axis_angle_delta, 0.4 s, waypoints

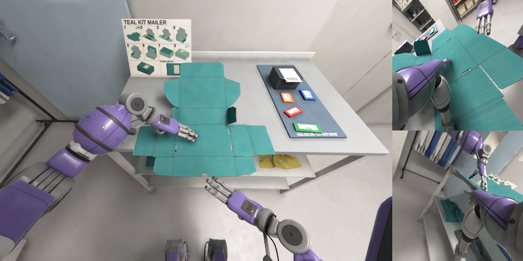R 233 -109 736, 23 27 -94, 60 71 35, 96, tips -5 -27 113, 27 144 96, 4 154 102, -18 145 97. L 464 108 813, 1 8 -100, -3 100 8, 96, tips -19 23 109, 28 -144 97, 6 -158 96, -13 -145 97. Base. Head 0 54. Camera 148 -1 1327, 58 0 -81, 0 -100 0

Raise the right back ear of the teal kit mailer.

right position: 0.9 1.9 -0.1; rotation: -0.20 0.12 -0.97 0.6; thumb: -0.1 -0.1 -0.1; index: 0.0 0.1 -0.2; middle: 0.0 0.2 -0.4; ring: 0.0 0.1 0.0
left position: -0.3 0.7 -1.3; rotation: 0.95 0.32 0.02 4.5; thumb: 0.1 -0.1 0.1; index: 0.1 1.1 1.0; middle: -1.1 1.2 1.4; ring: 0.3 1.1 1.1
base: 0.0 0.0 0.0
head: 0.1 0.0
